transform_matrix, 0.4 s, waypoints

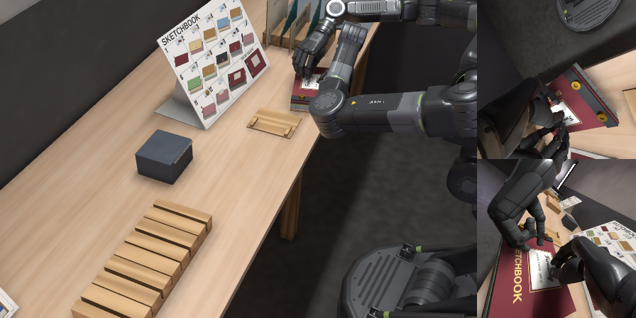R 550 -119 57, 3 34 -94, 10 93 34, 3, tips 15 38 124, 21 56 125, 4 56 125, -12 57 121, -28 59 109. L 482 -94 62, 76 0 -65, 58 47 67, 6, tips 15 -32 125, 15 -63 125, 6 -44 74, -10 -40 66, -22 -39 59. Base. Camera -67 1272 1016, 40 -63 -66, -84 -53 0
right matrix: -0.995 0.097 0.032 0.550 0.102 0.934 0.342 -0.119 0.004 0.343 -0.939 0.057; gripper: 0.003; thumb: 0.015 0.038 0.124; index: 0.021 0.056 0.125; middle: 0.004 0.056 0.125; ring: -0.012 0.057 0.121; little: -0.028 0.059 0.109
left matrix: -0.313 0.575 0.756 0.482 0.881 0.474 0.004 -0.094 -0.356 0.667 -0.655 0.062; gripper: 0.006; thumb: 0.015 -0.032 0.125; index: 0.015 -0.063 0.125; middle: 0.006 -0.044 0.074; ring: -0.010 -0.040 0.066; little: -0.022 -0.039 0.059
base: 0.000 0.000 0.000

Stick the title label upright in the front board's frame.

right matrix: -0.995 0.093 0.027 0.551 0.097 0.935 0.340 -0.118 0.006 0.341 -0.940 0.061; gripper: 0.009; thumb: 0.013 0.032 0.125; index: 0.021 0.056 0.126
left matrix: -0.311 0.571 0.760 0.479 0.880 0.475 0.004 -0.094 -0.359 0.670 -0.650 0.076; gripper: 0.011; thumb: 0.015 -0.029 0.125; index: 0.015 -0.065 0.125; middle: 0.006 -0.043 0.073; little: -0.021 -0.039 0.059
